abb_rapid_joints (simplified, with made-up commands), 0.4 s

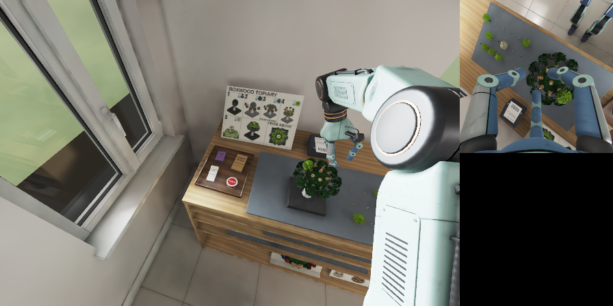R joints -7 38 73 -23 82 -75, 542 -25 1084, -22 -41 -89, -2 91 -41, 43, tips 0 -30 147, 26 15 147, -26 15 147. Torso joints 320. Base. Head 15 48. Camera 44 231 1570, 65 17 -74, 26 -97 0
MoveAbsJ [-7.4,38.1,73.3,-22.7,82.2,-74.6], v10, fine, tool0;
g_MoveTo 43.4;
Set_thumb [0.0,-29.5,146.8];
Set_index [25.8,14.7,146.5];
Set_middle [-25.8,15.3,147.0];
Set_torso [320.5];
Set_base [0.0,0.0,0.0];
Set_head [14.9,48.1];

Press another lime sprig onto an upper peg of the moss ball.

MoveAbsJ [5.6,33.3,84.6,-13.0,67.4,-92.7], v300, fine, tool0;
g_MoveTo 45.6;
Set_thumb [0.0,-30.9,146.8];
Set_index [26.6,15.7,146.5];
Set_middle [-26.7,15.2,146.9];
Set_base [0.0,-0.1,0.0];
